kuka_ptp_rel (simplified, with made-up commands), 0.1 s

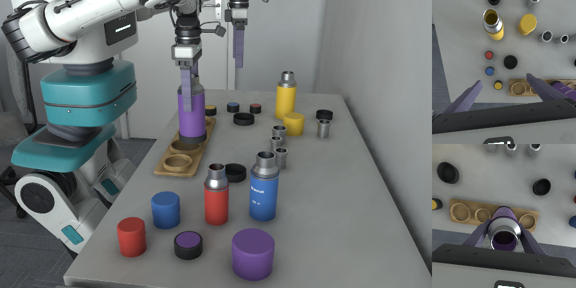R joints 112 10 -101 112 -73 75 -83, 320 19 152, 1 0 -100, 2 -100 0, 75. L joints 96 61 -78 109 98 -105 59, 420 300 215, 0 0 -100, 17 -99 0, 128. Torso joints 305. Base. Camera 552 -970 501, -15 89 -43, 99 16 0

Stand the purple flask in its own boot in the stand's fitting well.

R: PTP_REL {A1 0.06, A2 0.23, A3 0.02, A4 1.18, A5 -0.22, A6 -0.26, A7 0.94}
R: GRIP(65.3)
